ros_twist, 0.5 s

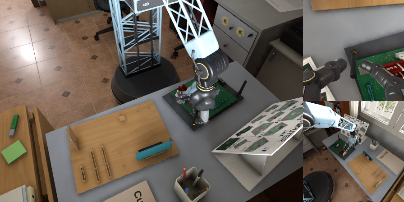R 804 -134 836, 0 0 -100, -98 21 0, 26, tips 0 -25 176, 30 122 159, 0 23 178, -30 124 157. Camera 1146 -508 1552, -55 27 -79, 45 89 -1

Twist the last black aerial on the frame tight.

twist: {linear: {x: 0.000, y: 0.000, z: 0.000}, angular: {x: 0.00, y: 0.00, z: 0.01}}
gripper: {position: 0.011}
thumb: {thumb_x: 0.000, thumb_y: 0.015, thumb_z: 0.000}
index: {index_x: 0.000, index_y: -0.002, index_z: 0.002}
middle: {middle_x: 0.000, middle_y: -0.017, middle_z: 0.001}
ring: {ring_x: 0.000, ring_y: 0.000, ring_z: 0.000}
